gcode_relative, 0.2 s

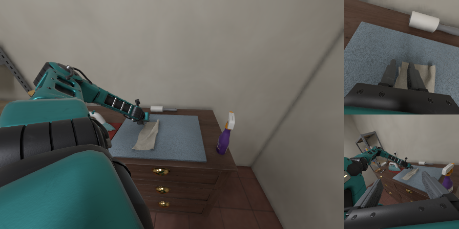R 346 -53 386, -5 99 -10, 99 4 -14, 94. L 371 660 61, 45 51 -73, 76 -65 1, 29. Camera 98 67 533, 54 62 -56, 75 -66 0

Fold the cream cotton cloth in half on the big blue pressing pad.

T2 G91 G1 X1.6 Y1.8 Z-12.6
